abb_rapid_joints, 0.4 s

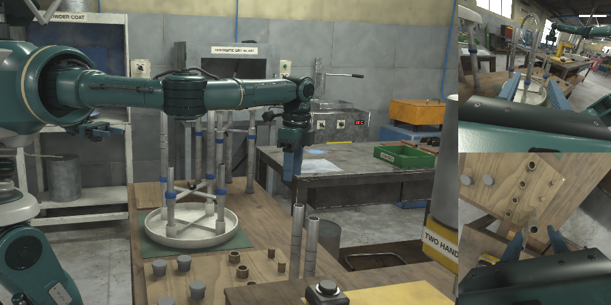R joints 90 81 -90 66 -90 91 -112, 403 -629 308, 0 0 -100, 99 12 0, 51. L joints 68 59 -101 90 12 54 -128, 458 143 292, 12 -99 0, -99 -12 0, 56. Torso joints 448. Base. Camera -476 -1082 607, 78 58 -25, 60 -80 2
T_ROB_R: MoveAbsJ [90.3,80.9,-89.8,65.6,-90.0,90.7,-112.3], vmax, fine, tool0;
T_ROB_R: g_MoveTo 50.5;
T_ROB_L: MoveAbsJ [68.3,59.1,-101.4,90.4,11.7,53.9,-127.8], vmax, fine, tool0;
T_ROB_L: g_MoveTo 55.6;
Set_torso [447.6];
Set_base [0.0,0.0,0.0];

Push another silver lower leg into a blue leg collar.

T_ROB_R: MoveAbsJ [88.7,79.0,-101.9,58.3,-83.3,78.7,-118.4], vmax, fine, tool0;
T_ROB_L: MoveAbsJ [69.2,59.2,-102.3,90.7,12.2,53.8,-128.0], vmax, fine, tool0;
Set_torso [445.3];
